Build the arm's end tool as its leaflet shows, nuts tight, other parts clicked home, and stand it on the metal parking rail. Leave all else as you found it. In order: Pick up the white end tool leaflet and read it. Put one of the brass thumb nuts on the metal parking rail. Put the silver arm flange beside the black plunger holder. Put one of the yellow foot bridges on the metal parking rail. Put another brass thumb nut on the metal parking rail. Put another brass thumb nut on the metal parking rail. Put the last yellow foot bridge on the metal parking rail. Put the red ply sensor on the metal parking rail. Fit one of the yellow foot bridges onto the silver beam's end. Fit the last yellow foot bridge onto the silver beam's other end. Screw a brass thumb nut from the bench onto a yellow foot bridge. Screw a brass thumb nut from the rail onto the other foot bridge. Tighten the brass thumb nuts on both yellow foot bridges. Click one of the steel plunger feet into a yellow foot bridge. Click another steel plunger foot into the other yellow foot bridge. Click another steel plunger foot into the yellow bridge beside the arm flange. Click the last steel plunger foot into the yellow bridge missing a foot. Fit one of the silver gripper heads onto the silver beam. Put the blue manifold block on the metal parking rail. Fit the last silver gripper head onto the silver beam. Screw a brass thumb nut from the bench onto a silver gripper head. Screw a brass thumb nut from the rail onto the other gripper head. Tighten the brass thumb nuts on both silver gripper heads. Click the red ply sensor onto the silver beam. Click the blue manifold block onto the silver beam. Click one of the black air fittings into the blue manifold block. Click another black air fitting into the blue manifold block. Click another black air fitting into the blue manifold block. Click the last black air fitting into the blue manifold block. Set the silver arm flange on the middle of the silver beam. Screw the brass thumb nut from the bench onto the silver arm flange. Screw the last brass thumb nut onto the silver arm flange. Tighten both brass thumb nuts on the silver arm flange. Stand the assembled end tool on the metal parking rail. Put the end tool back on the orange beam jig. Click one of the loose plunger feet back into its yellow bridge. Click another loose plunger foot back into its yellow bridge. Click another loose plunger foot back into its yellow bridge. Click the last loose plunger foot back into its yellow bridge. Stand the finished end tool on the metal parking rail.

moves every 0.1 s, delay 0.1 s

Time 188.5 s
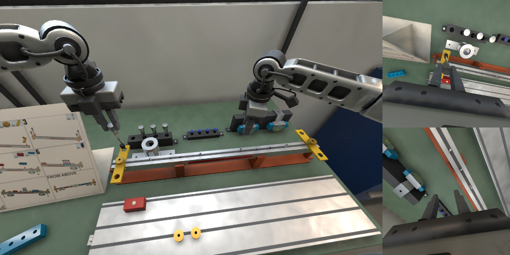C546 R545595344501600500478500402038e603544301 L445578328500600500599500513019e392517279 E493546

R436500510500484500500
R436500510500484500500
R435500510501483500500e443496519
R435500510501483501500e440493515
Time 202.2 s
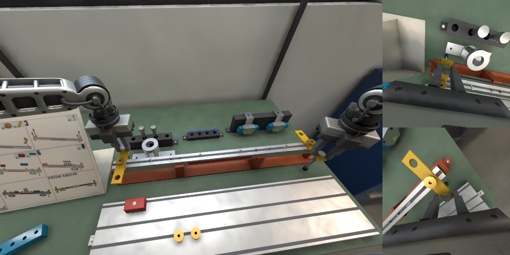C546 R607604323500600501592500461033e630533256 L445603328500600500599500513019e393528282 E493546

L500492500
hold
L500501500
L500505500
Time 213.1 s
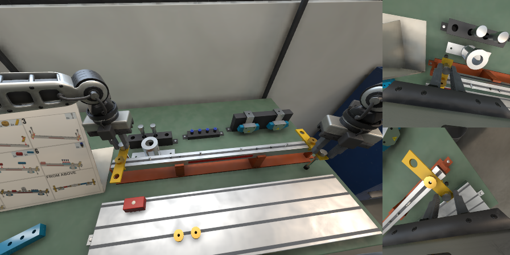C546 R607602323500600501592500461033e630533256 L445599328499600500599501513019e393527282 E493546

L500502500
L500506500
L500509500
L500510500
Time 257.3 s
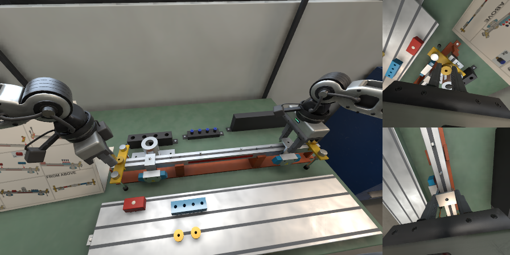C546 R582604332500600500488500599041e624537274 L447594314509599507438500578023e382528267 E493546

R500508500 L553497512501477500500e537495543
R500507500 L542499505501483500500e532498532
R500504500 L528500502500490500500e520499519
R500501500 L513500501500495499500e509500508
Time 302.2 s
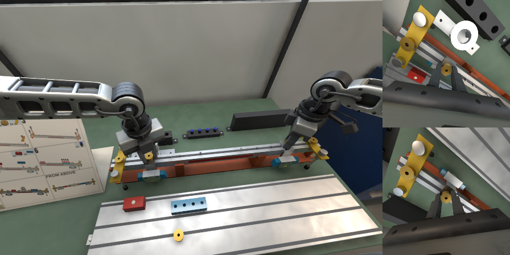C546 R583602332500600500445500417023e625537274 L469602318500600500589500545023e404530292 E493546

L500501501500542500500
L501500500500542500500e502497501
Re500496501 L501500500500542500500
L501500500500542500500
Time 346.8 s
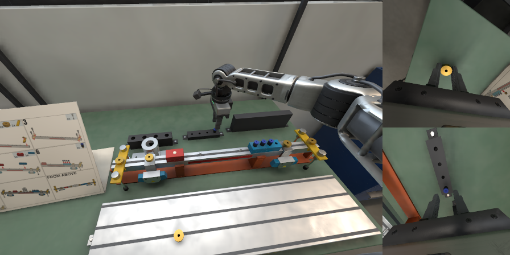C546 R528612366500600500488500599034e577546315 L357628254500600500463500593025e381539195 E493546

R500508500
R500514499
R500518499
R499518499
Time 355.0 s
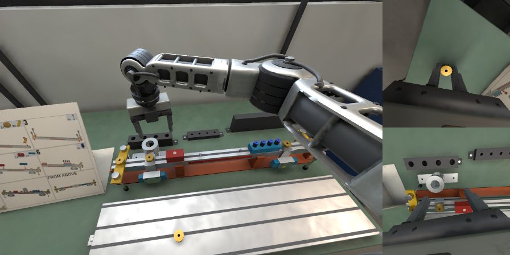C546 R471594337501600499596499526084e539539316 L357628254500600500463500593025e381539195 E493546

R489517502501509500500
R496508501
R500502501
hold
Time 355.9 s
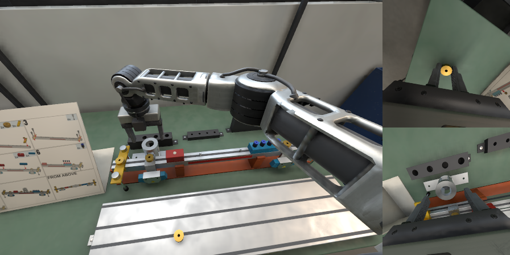C546 R464602337501600500599499512084e532543314 L357628254500600500463500593025e381539195 E493546

R500516500
R500516500
R500513500
R500508500
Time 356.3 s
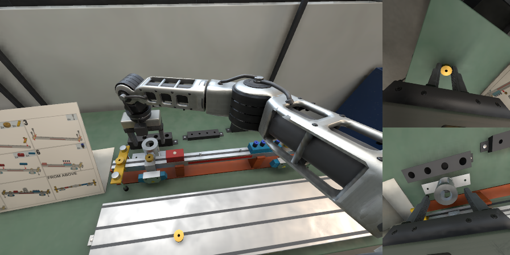C546 R464608337501600500599499511084e531546313 L357628254500600500463500593025e381539195 E493546

R500504500
hold
hold
R500500500500500500460
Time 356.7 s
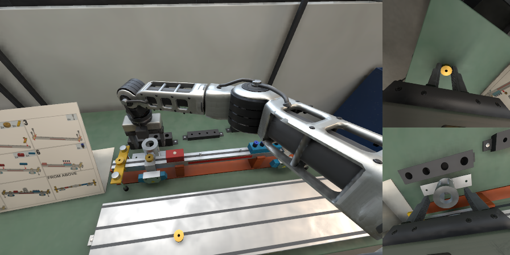C546 R464611337501600500599499511084e531547313 L357628254500600500463500593025e381539195 E493546

R500500500500500500460
R500500500500500500460
R500500500500500500490
R500499500500500500490
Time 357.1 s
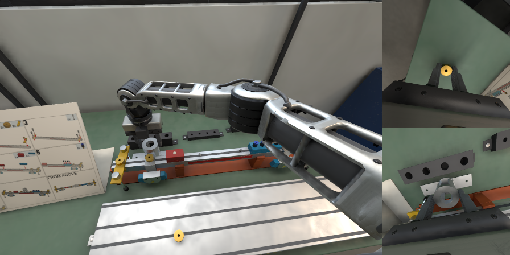C546 R464611337500600500599500511057e531547313 L357628254500600500463500593025e381539195 E493546

R500499500500500500490
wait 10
R500495500
R502489500
R508479501500502500500
R515469502500503500500
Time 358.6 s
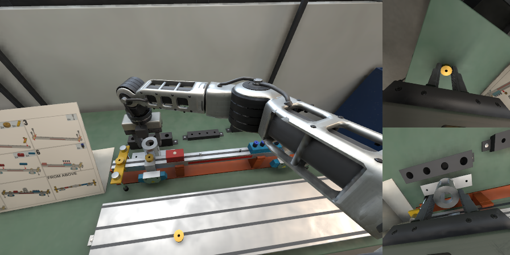C546 R465609337501600500599499511057e532546313 L357628254500600500463500593025e381539195 E493546

R525461502
R532457500500499500500
R538458495500493500500
R542460491500488500500
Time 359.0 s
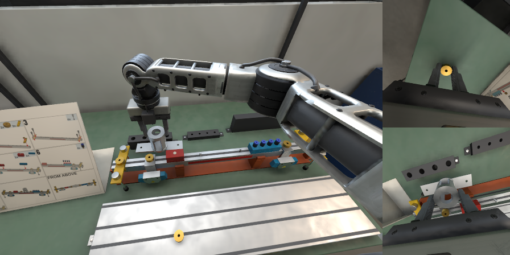C546 R474593338500600500600500509057e543539317 L357628254500600500463500593025e381539195 E493546

R545463486499490500500
R546466483499495500500
R547470481499501500500
R548474481500504499500
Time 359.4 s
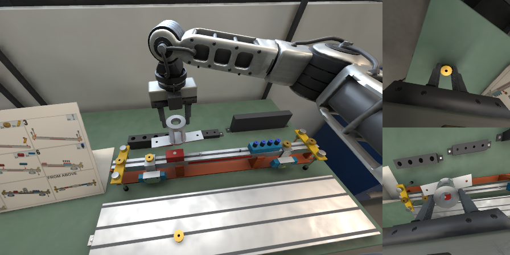C546 R493577333500600500598500521057e563532318 L357628254500600500463500593025e381539195 E493546

R549485482500505499500
R548497483499505500500
R545511484499504500500
R540520486499503499500
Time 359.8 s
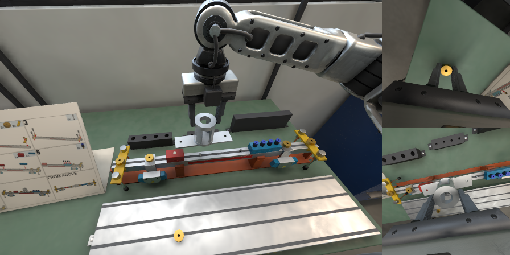C546 R513571325500600500599500515057e583530314 L357628254500600500463500593025e381539195 E493546

R530520489499502499500
R519513493
R509506496
hold
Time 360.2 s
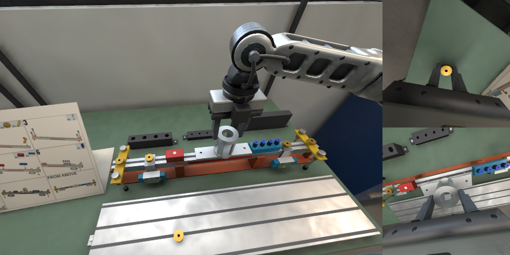C546 R526578320500600500599500512057e596534307 L357628254500600500463500593025e381539195 E493546

hold
hold
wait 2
R500500501
hold
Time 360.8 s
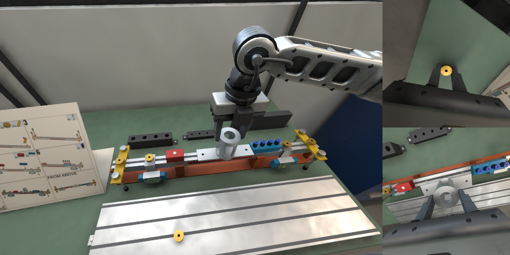C546 R527579320501600500599500512057e597534307 L357628254500600500463500593025e381539195 E493546

hold
hold
R500501503
R499503506500501500500
R498506510
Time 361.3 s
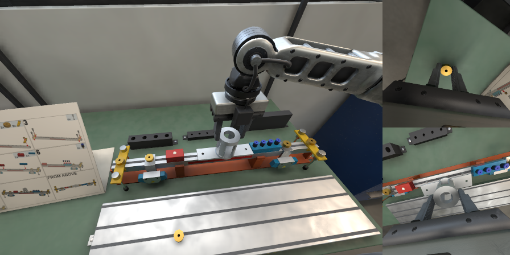C546 R527579321501600500599499512057e597535307 L357628254500600500463500593025e381539195 E493546

R497507512
R497507510
R498505505501500500500
R500505502
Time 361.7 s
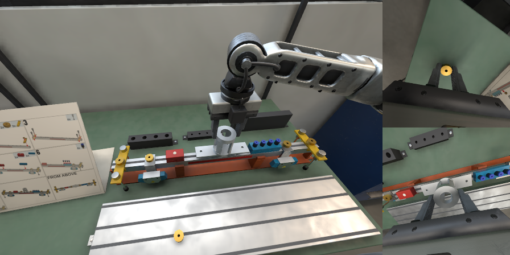C546 R526583325501600500599499511057e595536308 L357628254500600500463500593025e381539195 E493546

R500505500
R500507500
R500509500
R500507500
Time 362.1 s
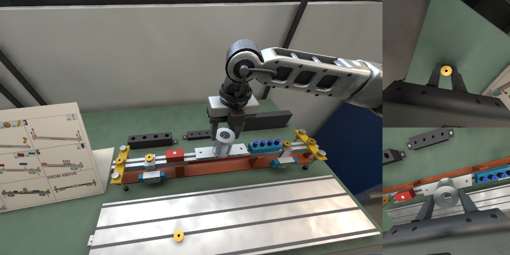C546 R526586325501600500599499511057e595537308 L357628254500600500463500593025e381539195 E493546

R500504500
hold
hold
hold
R500500500500500500517
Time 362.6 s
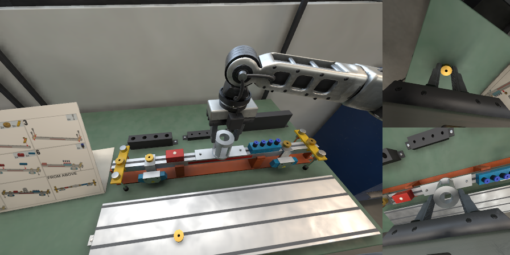C546 R526587326501600500599499511057e595538308 L357628254500600500463500593025e381539195 E493546

hold
hold
hold
R500498500 L500497500
R500494499 L501493500500499500500
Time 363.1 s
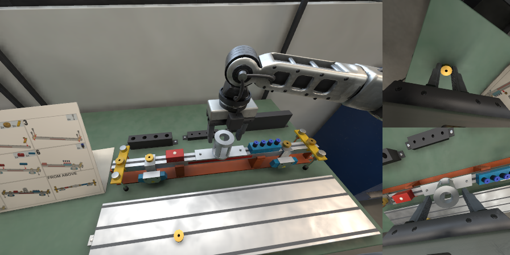C546 R526587326500600500599499511074e595538308 L357628254500600500463500593025e381539195 E493546

R499486498500498500500 L505484502500496500500
R497476495500495500500 L510472504500491500500
R492472486500487500472 L517461507499486500500e507501488
R484474473500476500500 L523453511499481499500
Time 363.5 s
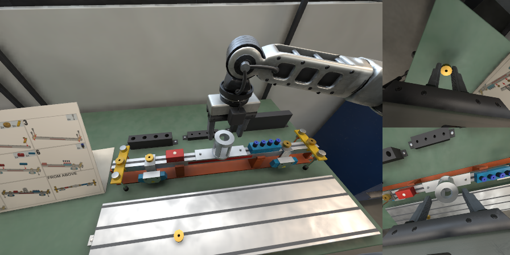C546 R525582325501600500599499514074e595536308 L359621255500600501457499590025e382538192 E493546

R476482460500468499500 L528451513500477499500
R471491451500464500500e472492514 L532453514500476500500e501500498
R469500447499462500500e465496515 L538462517500476500500e496501507
R469506447499461500500 L544475521500475499500e491501514
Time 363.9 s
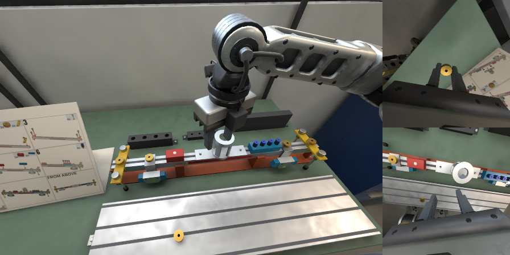C546 R516574309501600501584499555046e587532312 L371601260499600500431499573025e384539189 E493546

R471516451499461500500 L550488523499475499500e486498523
R475530458499461500500 L555495525500475499500e484497532
R479543465499461500500 L557499526500475500500e481494541
R482552469499461501500 L557500527500476500500e481491552
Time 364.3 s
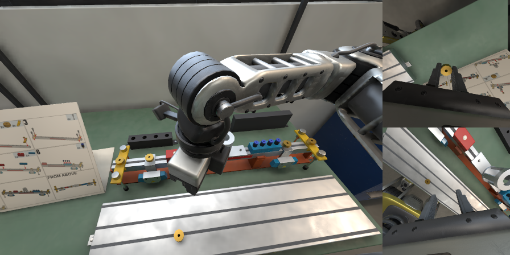C546 R504581288501600501540499592046e569535318 L392594270500600500410500543025e379538199 E493546

R483555472500462501500 L558501526500476499500
R484553474500464501500 L557500526501475499500
R487544478500470500500 L557500526501475499500
R491531485500478500500 L558500526500475499500
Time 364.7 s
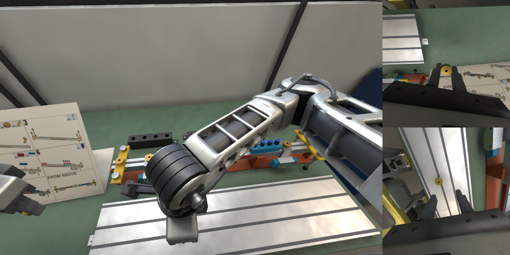C546 R496603276500600501484499599046e555548317 L416594281499600500400499509025e372533224 E493546

R495518492500487501500 L558500526500475499500
L558500527500475499500e523489578
R500502500 L558500527501475500500e533490575
L557500527501475500500e540492568
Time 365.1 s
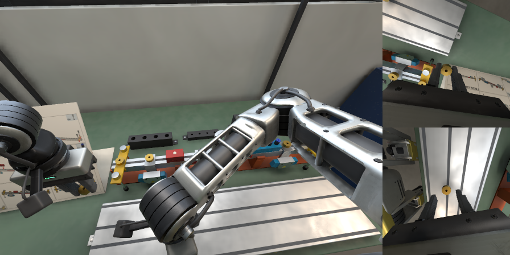C546 R494612271500600501463499593046e550552316 L440594292500600500404500473025e377528259 E493546

L557500526500475499500
R500499500 L557499527500475499500
L557500526500475499500
L558500527501475499500
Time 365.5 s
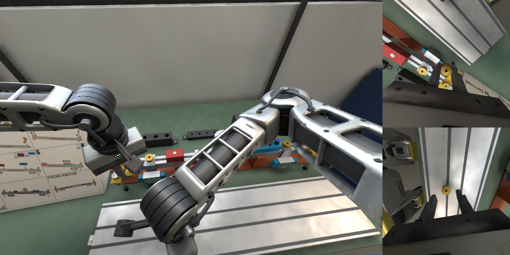C546 R494612271500600501463499593046e550552316 L461594302499600499417499444025e396526285 E493546

L557500527501475500500
L557499527501475500500e555499526
L555499526501476499500
L553499525501477499500
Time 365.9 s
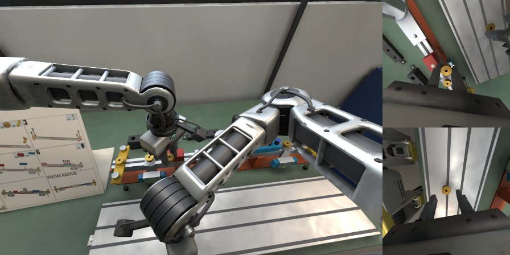C546 R494612271500600501463499593046e550552316 L489594314499600500446499416025e420527300 E493546

L544500522500481499500
L530500516500486500500
L516500509501492500500
L506500504
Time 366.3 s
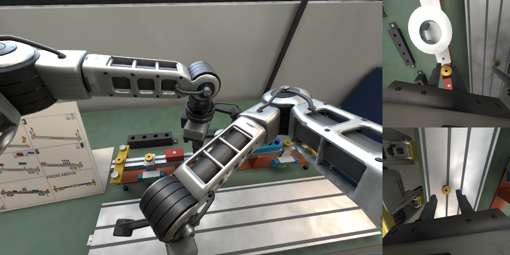C546 R494611271500600501463499593046e550552316 L508593322499600499471499404025e439528304 E493546

L501500502
hold
L499500501500499500500
hold
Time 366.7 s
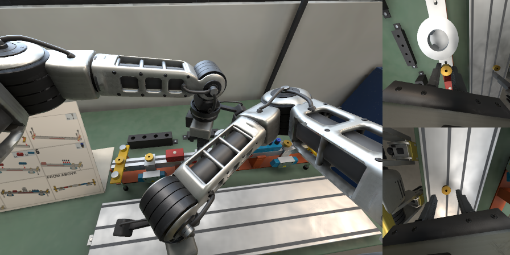C546 R494611271500600501463499593046e550552316 L510593323500600500474500403025e441528305 E493546

hold
R500504500
R499508500
R499513500 L500502500500499500500
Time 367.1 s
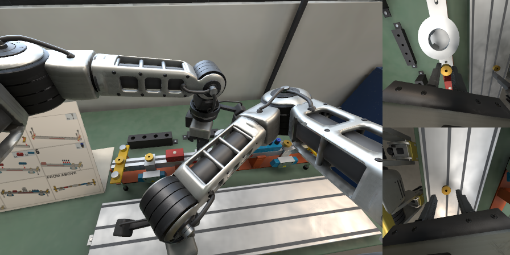C546 R494612271500600501463499593046e550552316 L509593324500600500475500403025e441528305 E493546

R499516500 L499505500500498500500
R500516499 L498510500500496500500
R500513499 L498513500500495500500
R500508500 L499514500500495500500
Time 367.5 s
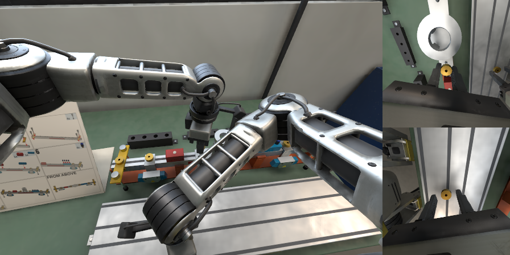C546 R494618271500600501463499593046e550555315 L509596324500600500478500402025e440529305 E493546

R499504500 L499513501500496500500
L499510500
R500500500500500500460 L500507500
R500500500500500500460 L500504500
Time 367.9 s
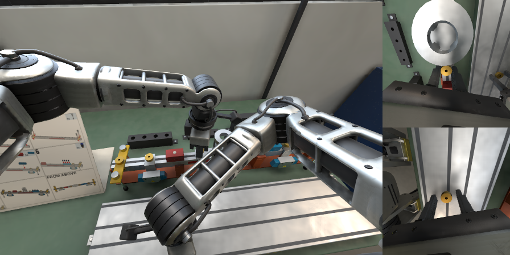C546 R493621271500600501463499593046e550557314 L508601324500600500483500401025e441532305 E493546

R500500500500500500460 L500505500
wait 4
L500503500
L500500500
L500496500
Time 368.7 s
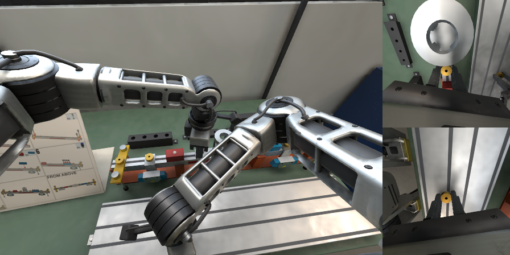C546 R493621271500600501463499593023e550557315 L508601324500600500483500401025e441532305 E493546

L500492500
L501490500500501500500
L501491500500503500500
L501490500500504500500
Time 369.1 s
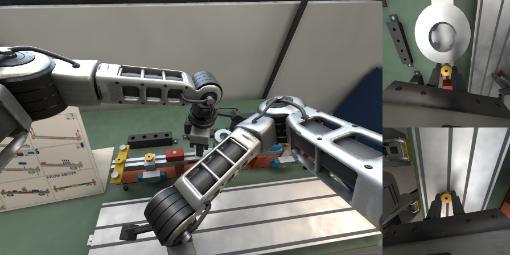C546 R493620271500600501463499593023e550556314 L508599324500600500483500401025e440531305 E493546

L502488499500505500500
L502490500500505500500
L501493500500504500500
L500496500
